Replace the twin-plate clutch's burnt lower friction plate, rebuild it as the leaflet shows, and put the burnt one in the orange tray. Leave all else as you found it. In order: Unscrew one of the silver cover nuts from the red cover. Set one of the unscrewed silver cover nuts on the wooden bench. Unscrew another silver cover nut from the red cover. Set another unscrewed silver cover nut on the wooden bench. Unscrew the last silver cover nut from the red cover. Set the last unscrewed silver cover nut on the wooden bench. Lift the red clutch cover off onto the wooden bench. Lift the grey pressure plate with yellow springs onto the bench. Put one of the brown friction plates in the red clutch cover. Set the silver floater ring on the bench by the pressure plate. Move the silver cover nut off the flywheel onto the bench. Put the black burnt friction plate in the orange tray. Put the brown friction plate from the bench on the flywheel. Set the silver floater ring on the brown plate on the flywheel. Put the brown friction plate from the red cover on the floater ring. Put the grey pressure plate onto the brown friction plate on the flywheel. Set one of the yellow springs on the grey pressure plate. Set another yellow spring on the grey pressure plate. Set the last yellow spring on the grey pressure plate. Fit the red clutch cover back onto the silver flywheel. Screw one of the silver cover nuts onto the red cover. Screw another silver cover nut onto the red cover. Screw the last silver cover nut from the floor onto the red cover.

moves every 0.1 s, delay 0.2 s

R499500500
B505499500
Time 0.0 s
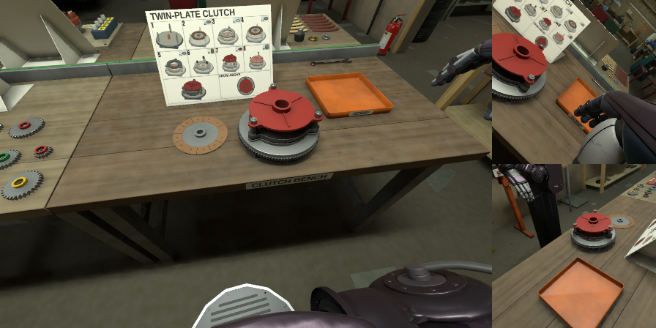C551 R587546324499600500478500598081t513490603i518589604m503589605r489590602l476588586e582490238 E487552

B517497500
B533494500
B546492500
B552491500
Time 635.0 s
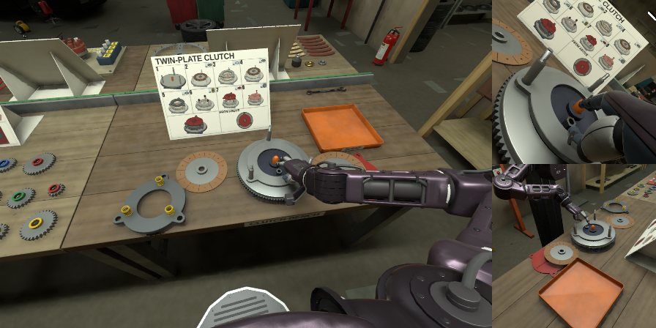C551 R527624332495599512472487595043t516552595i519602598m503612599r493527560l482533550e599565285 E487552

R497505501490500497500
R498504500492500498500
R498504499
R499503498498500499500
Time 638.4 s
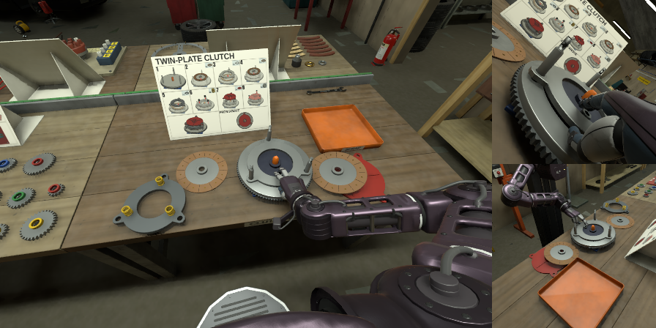C551 R524633329494595531485468594043t516551595i519602598m503612599r493527560l482533550e594576286 E487552

R497498506498500499500
R498498507498500499500t501503499
R498499507497500499500t502506498
R499500506t503510495
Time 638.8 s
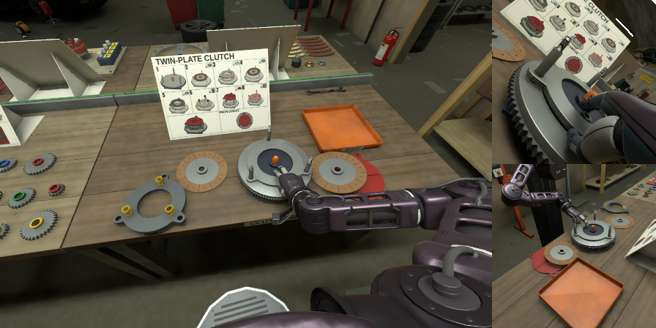C551 R524632331494596528484471594047t516548598i519602598m503612599r493527560l482533550e594575288 E487552

Rt503514492
R498501506500500500500t504517489
R498501506t504519486
Rt504521482
R497500508t504521481
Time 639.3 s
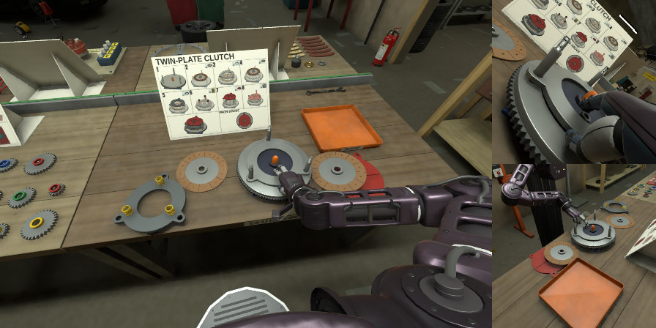C551 R524632331494596526484473595047t517548598i519602598m503612599r493527560l482533550e594575288 E487552

R497499510t504521480
R497497511t504520479
R497496510t504520479
R497495510t504521478
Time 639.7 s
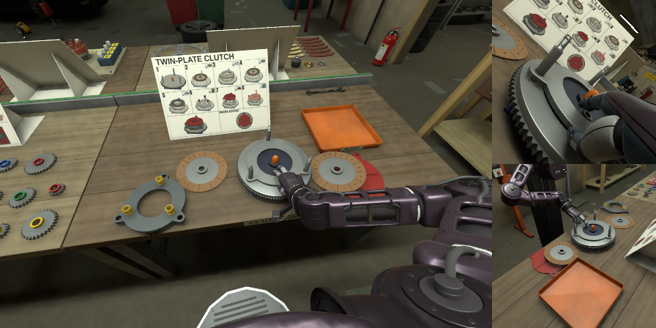C551 R524632331494596526484474595044t517551596i519602598m503612599r493527560l482533550e594575289 E487552

R497494510t505522478
R497493509t507523478
R497493509500500500500t506524478
R497493509t506524478
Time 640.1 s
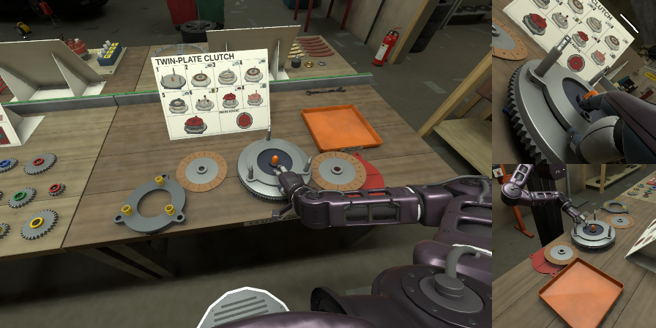C551 R524632331494597526484474595046t517549596i519602598m503612599r493527560l482533550e594575288 E487552

R496493509500500500500
R496493509499501500500
R497493509
hold
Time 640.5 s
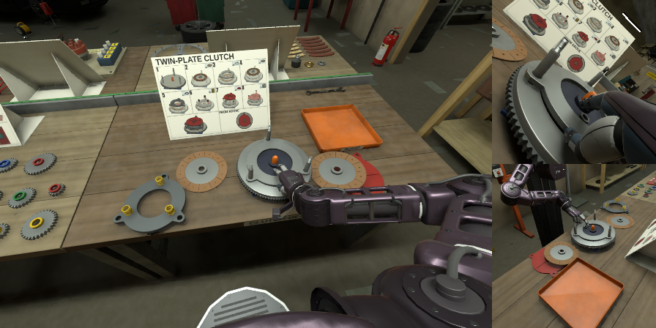C551 R524631331494597524483475595046t520548597i519602598m503612599r493527560l482533550e594574288 E487552

R498497509
hold
hold
R498498505
R499498500
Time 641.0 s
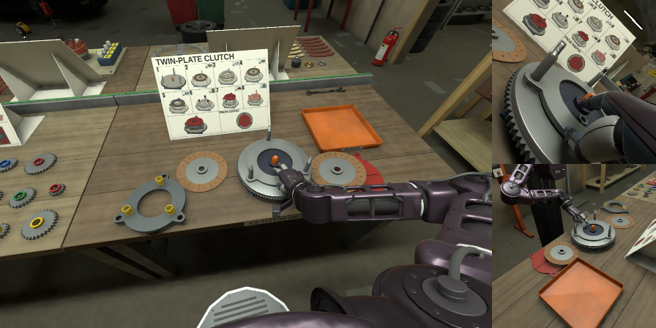C551 R524629331494597523484477596046t521549597i519602598m503612599r493527560l482533550e594573289 E487552

R499498497t504523478
R500499494
R500500493t504504495
hold
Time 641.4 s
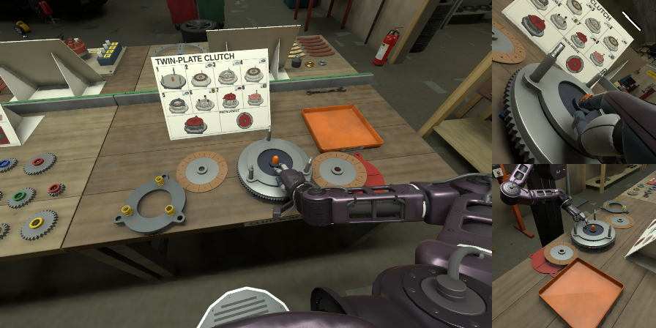C551 R524629329494597524484476596024t524571577i519602598m503612599r493527560l482533550e595573286 E487552

Rt503500499
hold
Rt503500499
R499494501498497499500t508500497
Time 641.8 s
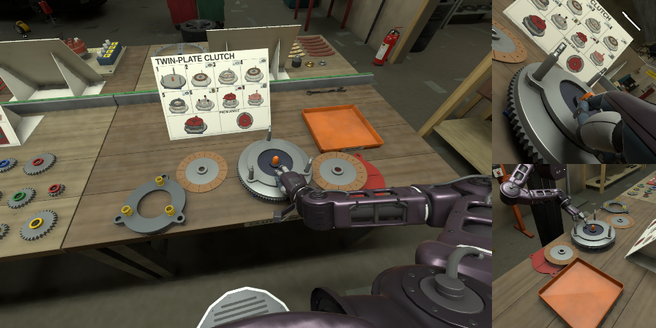C551 R524629328495597524484476596021t528573574i519602598m503612599r493527560l482533550e595573286 E487552

R500483504494492498500t511502495
R500478506493487498500t510502493
R500483507494485498500t508503493
R499490507495485497500t505503493
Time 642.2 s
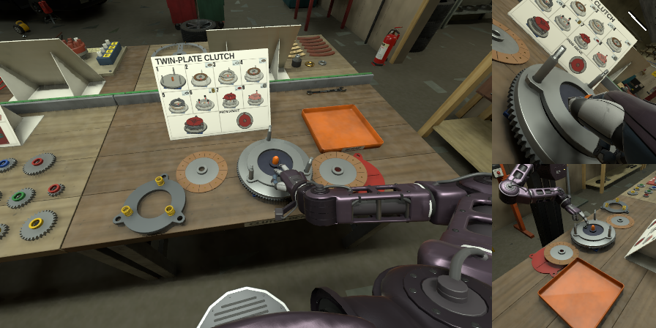C551 R524626328495598520479479596021t536573571i519602598m503612599r493527560l482533550e596570286 E487552

R499493507495484497500t503502495
R499494508496484498500
R500494508496484498500
R500494508496485497500
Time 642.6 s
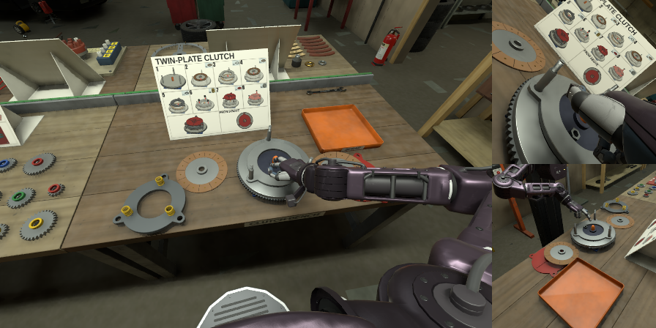C551 R524621331495599511458488590018t544577563i519602598m503612599r493527560l482533550e599563285 E487552

R499494509496485497500t501501499
R498494509496484497500
R499494509496484498500
R499495507497488498500e497492507
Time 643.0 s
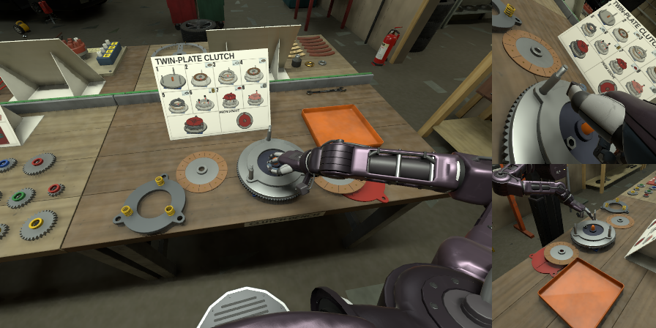C551 R525619335497600504439495579017t545577561i519602598m503612599r493527560l482533550e599560286 E487552

R499497503498494499500
hold
hold
hold
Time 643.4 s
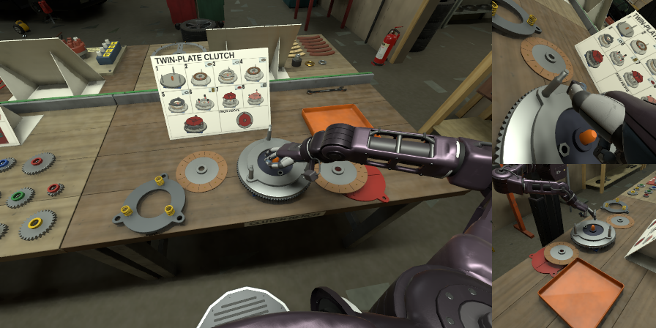C551 R525616337499600499426500568016t545578561i519602598m503612599r493527560l482533550e598557288 E487552

Rt507491509i494478507m500477507r499507496
Rt508464531i493486506m501438494
Rt485430543i495492503m502430463
Rt465426533i499499501m502454458
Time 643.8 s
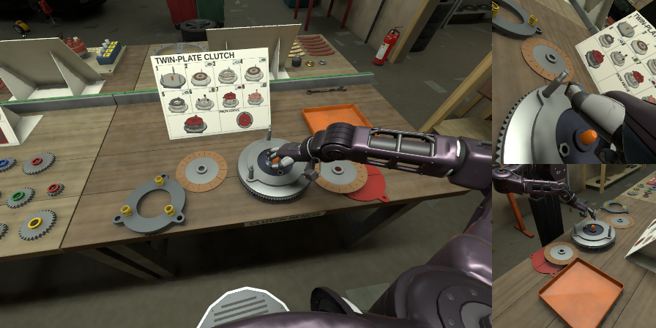C551 R525616337499600499426500568005t553568572i514587604m503583605r492532556l482533550e598557288 E487552

Rt460448514i500501500
Rt474474499
Rt490488497m500499497
Rt496494498
